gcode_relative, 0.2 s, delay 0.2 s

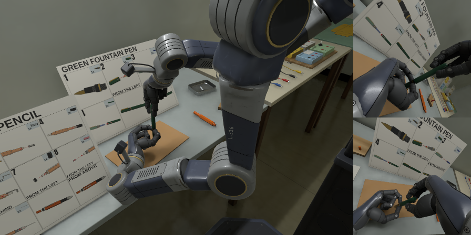R 411 164 174, -9 10 -99, 94 -32 -12, 7, tips 15 35 125, 24 58 126, 6 56 125, -10 43 56, -22 42 51. L 408 159 98, 4 -100 6, -99 -3 11, 0, tips 18 -35 106, 19 -55 108, 6 -45 63, -10 -43 57, -20 -38 54. Base. Camera -101 520 611, 60 -53 -60, -66 -75 0

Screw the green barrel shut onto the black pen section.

T1 G91 G1 X-0.3 Y0.3 Z-0.1 A1.4 B-2.9 C23.4 S14.0
T1 M100 (index) 0.0 1.4 0.0
T1 M100 (middle) 0.0 1.3 -0.4
T1 M100 (ring) 0.2 -1.3 2.7
T1 M100 (little) -0.1 -0.2 1.7
T2 G91 G1 X0.0 Y0.0 Z0.0 A0.0 B0.0 C0.0 S0.0
